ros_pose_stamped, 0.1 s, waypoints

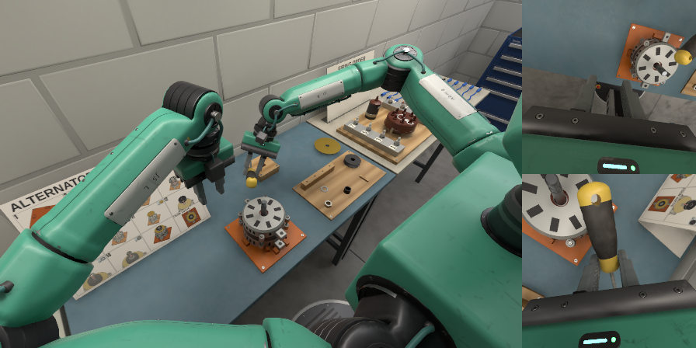R 574 74 155, -10 44 -89, 61 73 30, 26. L 456 255 290, 0 1 -100, 13 -99 -1, 36. Base. Camera 112 369 700, 57 -41 -71, -58 -82 1
right_pose: {position: {x: 0.5741, y: 0.0743, z: 0.1551}, orientation: {x: -0.306, y: -0.923, z: -0.199, w: 0.118}}
right_gripper: {position: 0.0264}
left_pose: {position: {x: 0.4563, y: 0.2553, z: 0.2897}, orientation: {x: -0.998, y: -0.063, z: 0.002, w: 0.004}}
left_gripper: {position: 0.0357}
base: {forward: 0.0000, left: 0.0000, turn_left: 0.000}

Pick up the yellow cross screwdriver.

right_pose: {position: {x: 0.5473, y: 0.0806, z: 0.1740}, orientation: {x: -0.347, y: -0.885, z: -0.255, w: 0.178}}
right_gripper: {position: 0.0020}
left_pose: {position: {x: 0.4504, y: 0.2290, z: 0.3002}, orientation: {x: -1.000, y: 0.026, z: 0.002, w: 0.001}}
base: {forward: 0.0000, left: -0.0001, turn_left: 0.000}
